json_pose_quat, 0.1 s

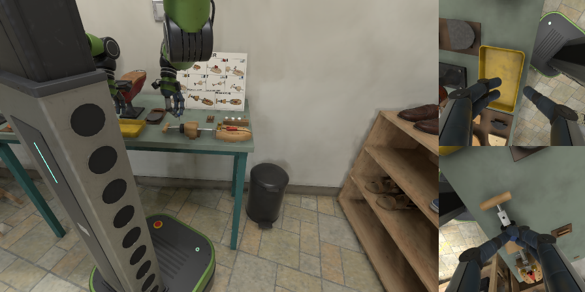R 300 50 895, 13 -9 -99, 98 18 11, 0, tips 0 -10 145, 12 0 143, -12 12 147. L 148 221 901, 15 8 -98, -85 -50 -17, 36, tips 0 27 145, 12 -25 146, -12 -26 146. Base. Camera -292 -503 1265, 72 42 -56, 52 -86 2
{"right": {"position": [0.300, 0.050, 0.895], "rotation": [0.077, 0.640, 0.764, 0.008], "gripper": 0.000, "thumb": [0.000, -0.010, 0.145], "index": [0.012, 0.000, 0.143], "middle": [-0.012, 0.012, 0.147]}, "left": {"position": [0.148, 0.221, 0.901], "rotation": [0.074, -0.866, 0.492, -0.045], "gripper": 0.036, "thumb": [0.000, 0.027, 0.145], "index": [0.012, -0.025, 0.146], "middle": [-0.012, -0.026, 0.146]}, "base": [0.000, 0.000, 0.000]}

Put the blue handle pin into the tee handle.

{"right": {"position": [0.289, 0.059, 0.881], "rotation": [0.072, 0.570, 0.818, -0.003], "thumb": [0.000, -0.002, 0.141], "index": [0.012, -0.001, 0.142], "middle": [-0.012, -0.004, 0.140]}, "left": {"index": [0.012, -0.026, 0.146]}}
